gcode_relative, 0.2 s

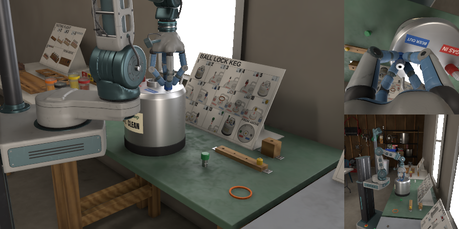R 403 55 247, 0 0 -100, 25 97 0, 17, tips 0 -21 157, 16 0 157, 0 16 157, -19 0 157. Base. Camera -64 -1020 554, 39 86 -34, 91 -41 1

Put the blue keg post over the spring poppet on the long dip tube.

G91 G1 X1.4 Y1.6 Z-0.1 A0.0 B-0.2 C-24.1 S2.7
M100 (middle) 0.0 1.5 0.6
